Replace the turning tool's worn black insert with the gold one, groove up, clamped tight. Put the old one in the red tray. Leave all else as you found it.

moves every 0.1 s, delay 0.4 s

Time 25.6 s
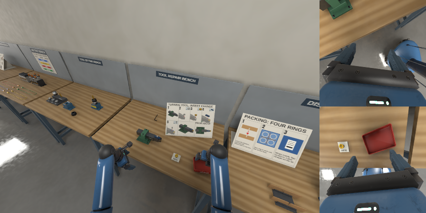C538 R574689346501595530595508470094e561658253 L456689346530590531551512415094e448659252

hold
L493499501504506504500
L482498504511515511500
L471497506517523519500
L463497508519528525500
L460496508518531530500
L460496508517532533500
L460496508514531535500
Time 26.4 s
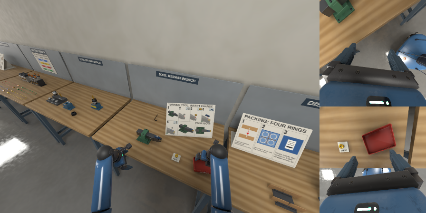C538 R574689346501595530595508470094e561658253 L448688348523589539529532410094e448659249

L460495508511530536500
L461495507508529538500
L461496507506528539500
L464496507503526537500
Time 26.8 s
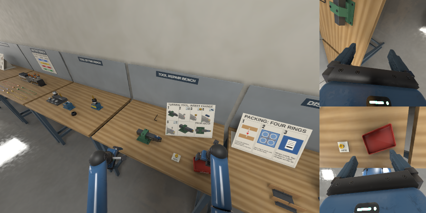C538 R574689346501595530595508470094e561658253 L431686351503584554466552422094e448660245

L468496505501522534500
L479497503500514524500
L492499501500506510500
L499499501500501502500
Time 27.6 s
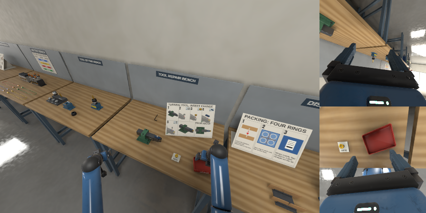C538 R574689346501595530595508470094e561658253 L409684355476570567407503464094e449660242

L500500499 B503503495
B507509488
B512515480
B517521473
B522526466
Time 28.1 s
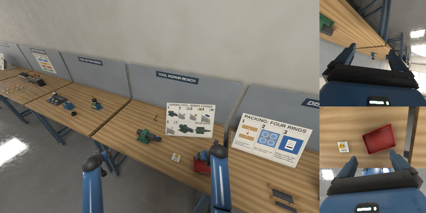C538 R573689347501595530595509470094e561658254 L408683356476570567407503464094e449660242

R498500502 B526531459
B530534453
B533538448
B536541444
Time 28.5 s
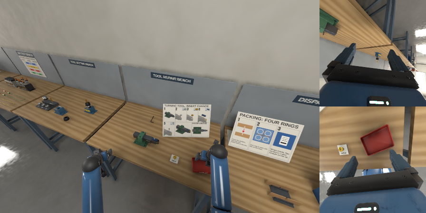C538 R573689346501595530595509470094e560658254 L408684355476570567407503464094e448660243

B538543441
B540545438
B540546437
B541546437
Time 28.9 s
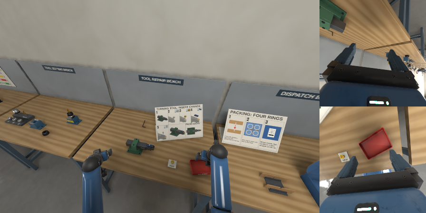C538 R574689346501595530595509470094e560658254 L408684355476570567407503464094e448660243

B541545437
B540545438
B537543441
B535540444
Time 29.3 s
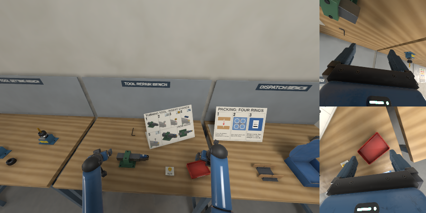C538 R574689346501595530595508470094e563658253 L409684355476570567407503463094e451660239

B532537449
B529533455
B525529460
B520524466
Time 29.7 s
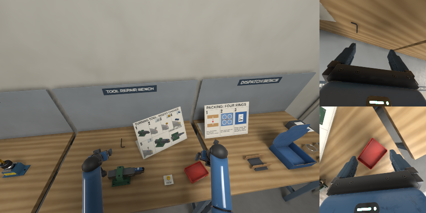C538 R574689346501595530595508470094e563658252 L409684355476570567407503463094e451660239

B515519474
B511514482
L501498498 B507508490
hold
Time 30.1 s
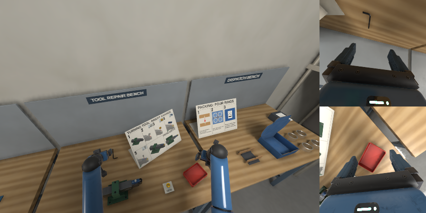C538 R574689346501595530595508470094e561658253 L409684355476571567407503463094e449660242

hold
hold
hold
hold
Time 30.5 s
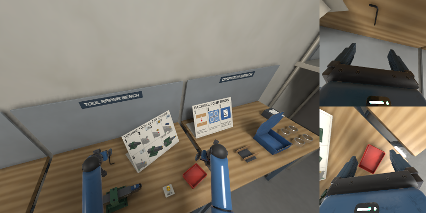C538 R574689346501595530595508470094e561658253 L409684355476571567407503463094e449660242

hold
R499501500 L499502500
R500507500e500507500 L500507500e500507500
R501515499e500516500 L501515499e500516500
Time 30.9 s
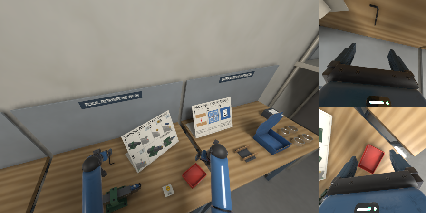C538 R574689346501595530595508470094e561658253 L408684355476570567407503463094e449660242

R501521499e500521500 L501520500e500521500
R500521500e500521500 L500520500e500521500
R499518501e500520501 L500518501e500520501
R499510500e500513501 L500511500e500513501
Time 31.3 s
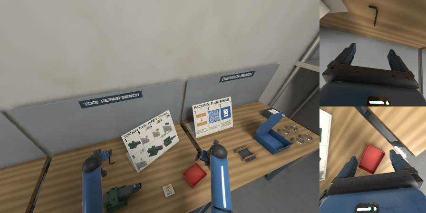C538 R574690346501595530595508470094e561657253 L409684355476570567407503463094e449658242

R500503500
hold
L500500499
hold
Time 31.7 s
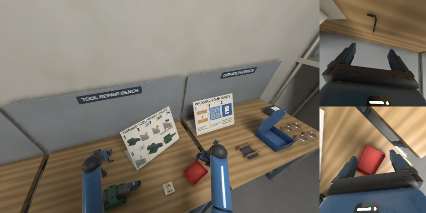C538 R574689346501595530595508470094e561658253 L409684355476570567407503464094e449660242

hold
L498511508491500497460
L496521515482500494460
L494527521476500491460
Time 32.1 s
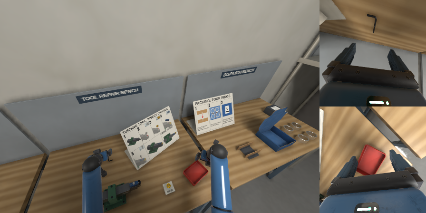C538 R574689346501595530595508470094e561658254 L409684355476570567407503463094e449660242

L494531522472500490500
L494527521474500491460
L495523517477499492460
L496520514479499493473
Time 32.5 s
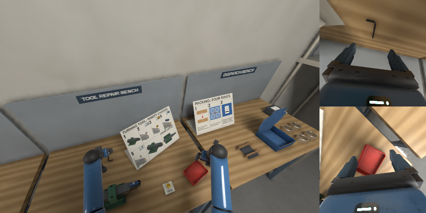C538 R574689346501595530595508470094e561658254 L407692361483585549407503463086e443657258

L497516512482500494500
L498513510485500495500
L499509506490500497500
hold
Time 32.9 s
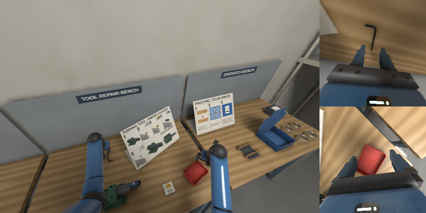C538 R574689346501595530595508470094e561658253 L405703369495599515408501461030e434646284

L500500499
hold
hold
hold
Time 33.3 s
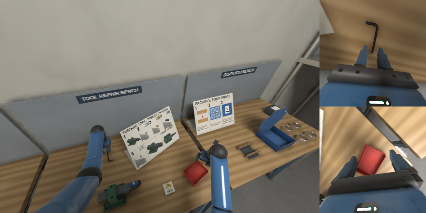C538 R574690346501595530595508470094e561658253 L404707372500600500408500462030e430635297

hold
L498509500500499499500
L497517499
L497518499500499500500
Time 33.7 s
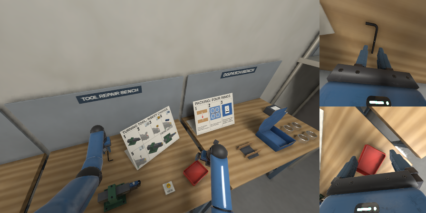C538 R574689346501595530595508470094e561658254 L404707372500600500408500462030e430636297

L499515500
L500509500
hold
hold
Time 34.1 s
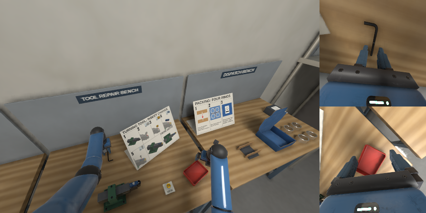C538 R574689346501595530595508470094e561658253 L403713372500600500408500460030e429634299

hold
hold
hold
hold
R500499500500500500460 L500500500500500500470
